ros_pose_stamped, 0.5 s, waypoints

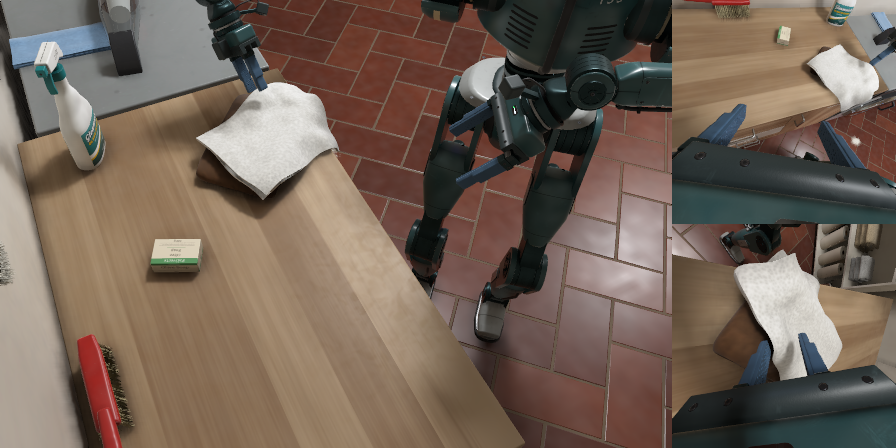R 206 -561 96, 27 52 -81, 36 73 58, 40. L 423 -100 266, 21 -67 -71, -95 -30 0, 101. Camera 1099 -91 940, -57 -18 -80, -32 95 2
right_pose: {position: {x: 0.2058, y: -0.5614, z: 0.0959}, orientation: {x: 0.221, y: 0.926, z: 0.296, w: 0.076}}
right_gripper: {position: 0.0403}
left_pose: {position: {x: 0.4230, y: -0.1004, z: 0.2656}, orientation: {x: 0.747, y: -0.544, z: 0.308, w: 0.226}}
left_gripper: {position: 0.1009}

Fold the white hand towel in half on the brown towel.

right_pose: {position: {x: 0.2370, y: -0.6101, z: 0.1224}, orientation: {x: 0.237, y: 0.918, z: 0.284, w: 0.141}}
right_gripper: {position: 0.0512}
left_pose: {position: {x: 0.4231, y: -0.1004, z: 0.2658}, orientation: {x: 0.747, y: -0.544, z: 0.308, w: 0.226}}
